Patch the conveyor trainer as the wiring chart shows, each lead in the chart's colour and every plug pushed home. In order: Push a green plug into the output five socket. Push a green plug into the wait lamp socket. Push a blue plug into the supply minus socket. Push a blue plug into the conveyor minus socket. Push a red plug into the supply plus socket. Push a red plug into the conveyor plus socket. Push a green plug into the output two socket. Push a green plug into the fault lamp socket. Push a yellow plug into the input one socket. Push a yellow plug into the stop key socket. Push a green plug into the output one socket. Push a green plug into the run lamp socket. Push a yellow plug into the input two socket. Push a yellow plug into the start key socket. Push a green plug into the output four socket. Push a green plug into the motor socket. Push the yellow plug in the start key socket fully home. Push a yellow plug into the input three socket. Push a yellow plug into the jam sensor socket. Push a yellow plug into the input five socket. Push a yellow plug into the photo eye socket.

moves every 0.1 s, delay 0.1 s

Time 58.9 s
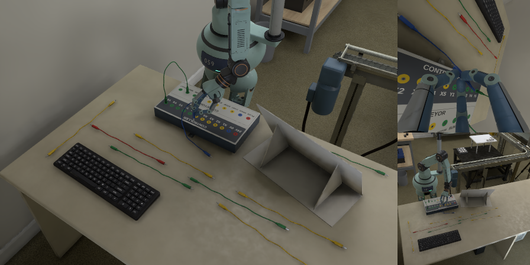C546 R497756529434572479431452553007t500482647i509497641m494498641e532627560

R525492492512475504500
R526492492512475504500
R526492492512475505500
R527492492511475506500
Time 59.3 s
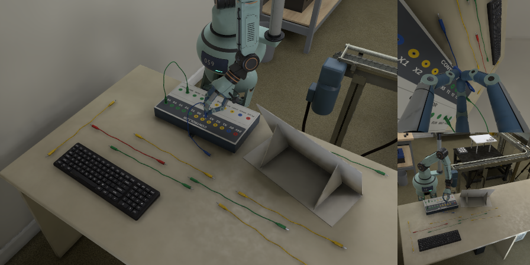C546 R508752525439572468422440514007t500482647i509497641m494498641e538623563

R529492491510474506500
R531493490510474506500
R533497489509474507500
R532503490509476508500
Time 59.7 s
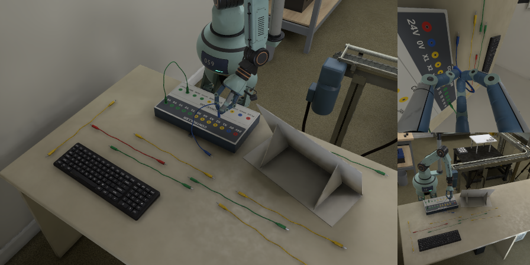C546 R523749520447572455433432470007t500482647i509497641m494498641e546620567

R523514493510481507500
R512523496509487505500
R504524498506493503500
R501520500
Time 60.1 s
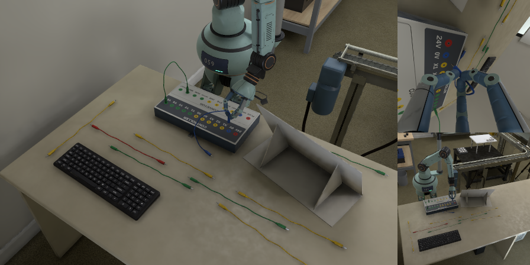C546 R530756518450573453447432450007t500482647i509497641m494498641e550625564

R500511501500499500500
hold
hold
hold
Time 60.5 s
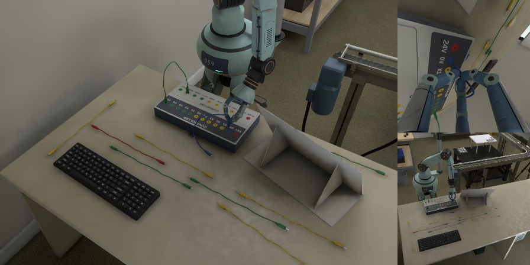C546 R530760518451573453448432449007t500482647i509497641m494498641e551629560

hold
R500501499500500499500
R500502499500500498500
R500503498500500497500
R500503498500500496500
